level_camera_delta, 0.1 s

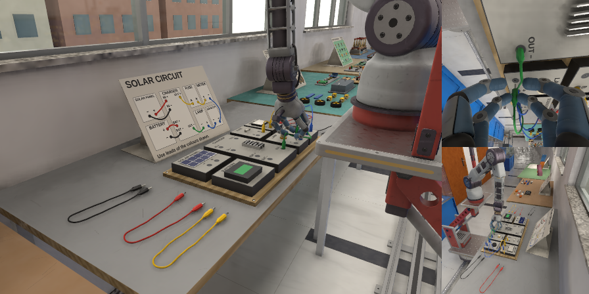R 247 368 1033, 27 91 30, -78 3 63, 22, tips 18 -20 130, 18 18 128, -18 10 144, -18 -13 145. Base. Camera 451, 0 37 93, 100 1 0

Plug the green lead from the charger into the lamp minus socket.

R500495500500500500501t500499500i500499500m500492496r499508497
